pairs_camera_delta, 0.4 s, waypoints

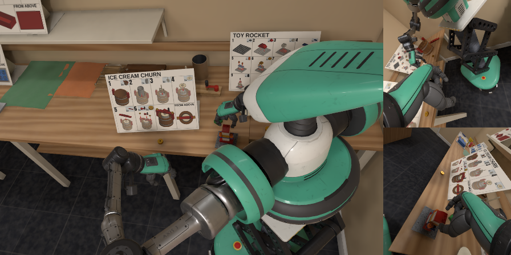R 149 -12 1183, 12 59 79, -95 -16 26, 25, tips 15 18 124, 15 73 125, 7 44 65, -10 42 57, -22 41 52. L -97 184 952, 13 59 80, -93 35 -11, 29, tips 15 -16 124, 15 -77 125, 6 -43 74, -10 -40 66, -22 -39 59. Base. Camera 1076, -12 -59 -79

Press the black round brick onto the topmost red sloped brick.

R: position x=-5 y=-22 z=-30 grip=+4 thumb thumb_x=+0 thumb_y=-2 thumb_z=+0 index index_x=+0 index_y=+4 index_z=+0 middle middle_x=+0 middle_y=+0 middle_z=+9 ring ring_x=+0 ring_y=-3 ring_z=+7 little little_x=+0 little_y=-1 little_z=+6 | L: position x=+0 y=+0 z=+0 grip=+1 thumb thumb_x=+0 thumb_y=+0 thumb_z=+0 index index_x=+0 index_y=+0 index_z=+0 middle middle_x=+0 middle_y=-1 middle_z=-1 ring ring_x=+0 ring_y=+0 ring_z=+0 little little_x=+0 little_y=+0 little_z=-1 | base forward=+0 left=+0 turn_left=+0.0
